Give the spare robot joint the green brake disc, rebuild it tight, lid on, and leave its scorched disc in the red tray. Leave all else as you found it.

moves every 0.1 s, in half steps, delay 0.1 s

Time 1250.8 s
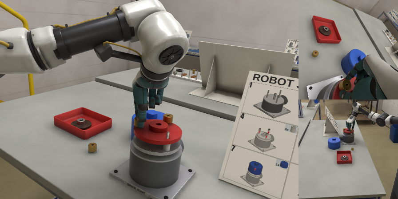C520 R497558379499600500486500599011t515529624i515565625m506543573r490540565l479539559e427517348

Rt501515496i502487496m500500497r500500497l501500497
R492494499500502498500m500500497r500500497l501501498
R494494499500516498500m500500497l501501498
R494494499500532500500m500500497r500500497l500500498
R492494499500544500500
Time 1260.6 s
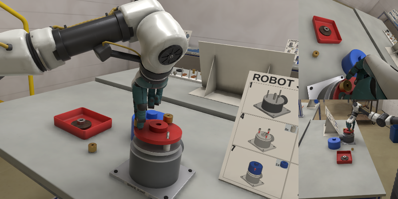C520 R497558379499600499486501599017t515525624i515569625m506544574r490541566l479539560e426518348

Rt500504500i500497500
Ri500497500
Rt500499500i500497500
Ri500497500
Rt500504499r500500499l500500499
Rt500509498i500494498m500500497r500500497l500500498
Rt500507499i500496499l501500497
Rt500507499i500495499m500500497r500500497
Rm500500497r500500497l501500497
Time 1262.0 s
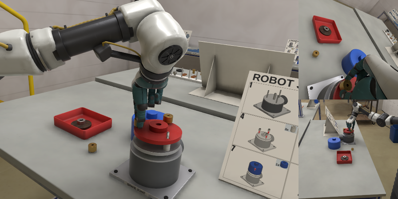C520 R497558379500600499486501599010t515529624i516565625m506544568r490540560l479539554e426519347

R494496499500544500500m500500497
R494496499502546500500t501510498i501491498l500501498
R496496498502556500500t502511497i501490497m500501498r500501498
R496496498500572500500t503512497i502488497l500501499
R496498500500584500500t503513496i502487496r500501499
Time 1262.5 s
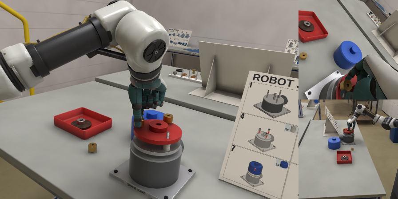C520 R497558379500600499522501598009t514531624i516565625m506544564r490541557l479541551e422528330

R494496501500588500500r500502499l500501500
R494496499502586500500t503512497
R496496498502560498500
hold
hold
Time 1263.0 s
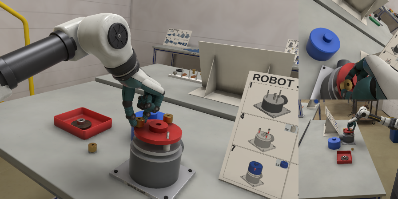C520 R497558380500600500578500563008t513532624i516565625m506545563r490543556l478542551e417532317

Rt504507498i501491497
Rt504508498i501490497
Rt502505499i500494499
Rt499501500i500499500
Rt499498500i500502500
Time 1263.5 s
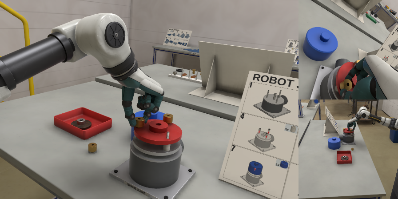C520 R497558380500600500579500561009t515532624i516565625m506545563r490543556l478542551e416532317

Rt499496500i500503500
Ri501503500
Rt500497500
Rt500496500i500499500m500499503r500498502l500499502
Rt501497500i499500500m500499506r500499504l501498503
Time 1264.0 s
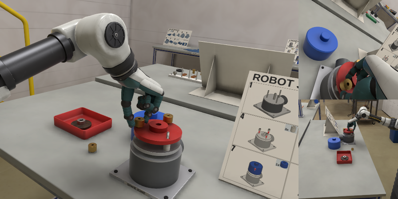C520 R497558379500600500579500561015t513527624i516569625m506545563r490543556l478542551e416532317

Rt501497500r500498507l501498506
Rm500500506l500499503
R498496500500486500500m500500502r500500504
R498498500500454500500m500500502r500500502l500500502
R498496500500424500500m500500502r500500502
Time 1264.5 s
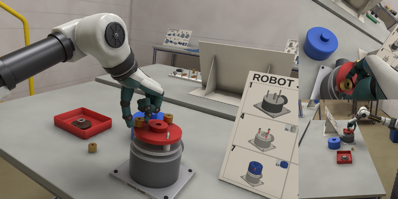C520 R497558379500600500578500563018t514524624i515570625m507544570r490541563l478540556e417532317

R498496498500412500500
R498496500500412500500m500500502r500499501l500500502
R496496502500422500500m500500502r500499501
R494494505500438500500
R494494501500448500500
